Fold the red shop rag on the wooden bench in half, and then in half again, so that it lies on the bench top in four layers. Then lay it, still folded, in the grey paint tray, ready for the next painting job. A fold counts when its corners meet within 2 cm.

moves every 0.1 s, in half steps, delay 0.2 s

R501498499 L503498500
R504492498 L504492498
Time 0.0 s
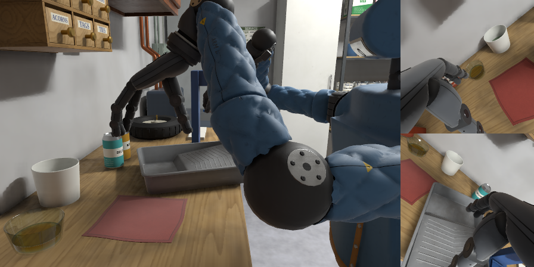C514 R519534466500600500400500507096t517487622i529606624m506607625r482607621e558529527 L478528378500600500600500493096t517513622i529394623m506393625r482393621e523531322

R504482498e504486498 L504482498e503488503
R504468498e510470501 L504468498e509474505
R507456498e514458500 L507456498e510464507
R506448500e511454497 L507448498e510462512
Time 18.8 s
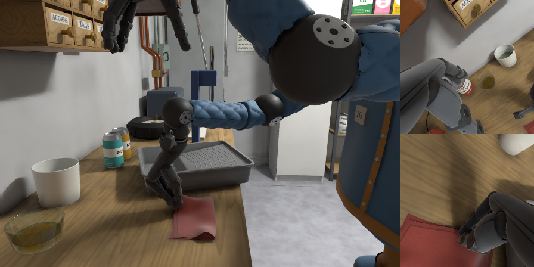C514 R483582410543590491414543528000t517537623i523547624m506549626r487547621e548533454 L478492378500600500600500493096t517513622i529394623m506393625r482393621e531499330

R500482500t500474503i503538505m500538504r497537505e492482500
R497482503t499456500i505551502m500555499r496550501e490478504
R493478504502502507500t501458498i505548497r496545496e490482510
R493472502505504515500t501470495i503528495e492486517
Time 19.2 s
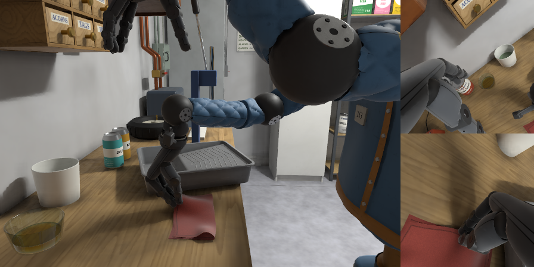C514 R482580410542590491414543528027t516525626i525567628m506570630r485571626e546531455 L478492378500600500600500493096t517513622i529394623m506393625r482393621e531499330

R494462500508500524500i501513496m500509497e492488528
R500460500506492528500m500504499e494492538
R510472498501466525500e500506552
R518486498496440521500e509518563
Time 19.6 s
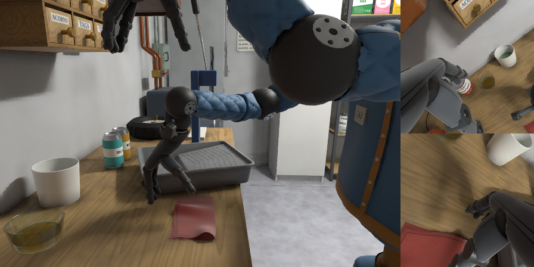C514 R480574410530595495409530530096t517488622i529603624m506606625r482606621e545529462 L478492378500600500600500493096t517513622i529394623m506393625r482393621e531499330

R523496499496428518500e513522565
R521494498495426517500e514516563
R523494497495426517500e514512560
R524494498495426517500
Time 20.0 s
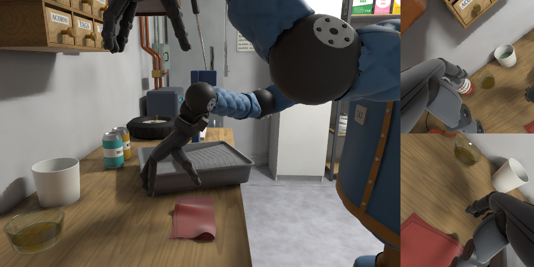C514 R483572409514599502402514486096t517487622i529602625m506607625r482607621e547533476 L478492378500600500600500493096t517513622i529394623m506393625r482393621e531499330

R523498499495426514500
R521500498495426511500
R521506498494426506500
R521510498496424504500
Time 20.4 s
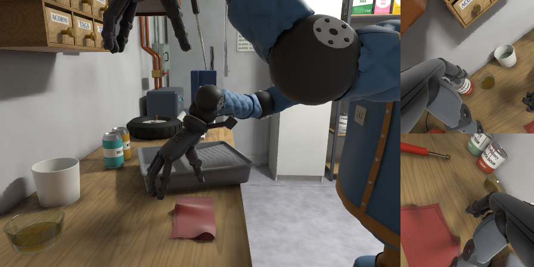C514 R487571409500600503425502434096t517487622i529602625m506607625r482607621e550534487 L478492378500600500600500493096t517513622i529394623m506393625r482393621e531499330

R520512499499424501500
R518512498500426500500
R517512497500430500500
R517510497500438500500
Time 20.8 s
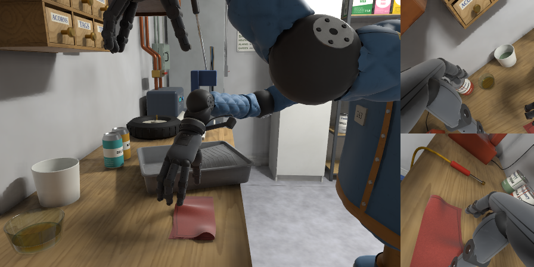C514 R491574408497600500473499404096t517487622i529602625m506607625r482607621e550533486 L478492378500600500600500493096t517513622i529394623m506393625r482393621e531499330

R514508500500452500500
R511506500500466500500
R507502501500482500500
R504498501500494500500
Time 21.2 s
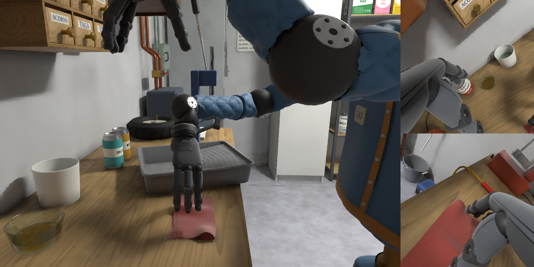C514 R494577408497600498515498401096t517487622i529602625m506607625r482607621e547532479 L478492378500600500600500493096t517513622i529394623m506393625r482393621e531499330

hold
R503498500
hold
hold
hold
